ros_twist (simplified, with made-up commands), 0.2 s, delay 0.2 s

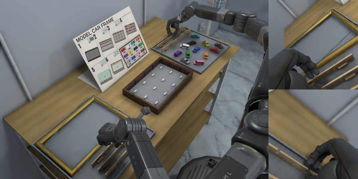R 619 -551 45, 0 0 -100, 98 -19 0, 16, tips 15 31 124, 24 62 126, 6 63 125, -10 40 66, -22 39 60. L 459 333 94, 0 0 -100, -99 10 0, 16, tips 15 -31 124, 23 -62 126, 6 -62 125, -10 -40 66, -22 -39 59. Base. Camera 129 701 868, 38 -60 -71, -85 -52 -1

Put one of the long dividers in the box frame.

right_twist: {linear: {x: -0.002, y: -0.001, z: -0.015}, angular: {x: 0.00, y: 0.00, z: 0.00}}
right_gripper: {position: 0.016}
right_thumb: {thumb_x: 0.000, thumb_y: 0.000, thumb_z: 0.000}
right_index: {index_x: 0.000, index_y: 0.000, index_z: 0.000}
right_middle: {middle_x: 0.000, middle_y: 0.000, middle_z: 0.000}
right_ring: {ring_x: 0.000, ring_y: 0.000, ring_z: 0.000}
right_little: {little_x: 0.000, little_y: 0.000, little_z: 0.000}
left_twist: {linear: {x: 0.000, y: 0.000, z: 0.000}, angular: {x: 0.00, y: 0.00, z: 0.00}}
left_gripper: {position: 0.016}
left_thumb: {thumb_x: 0.000, thumb_y: 0.000, thumb_z: 0.000}
left_index: {index_x: 0.000, index_y: 0.000, index_z: 0.000}
left_middle: {middle_x: 0.000, middle_y: 0.000, middle_z: 0.000}
left_ring: {ring_x: 0.000, ring_y: 0.000, ring_z: 0.000}
left_little: {little_x: 0.000, little_y: 0.000, little_z: 0.000}
cmd_vel: {linear: {x: 0.000, y: 0.000}, angular: {z: 0.00}}
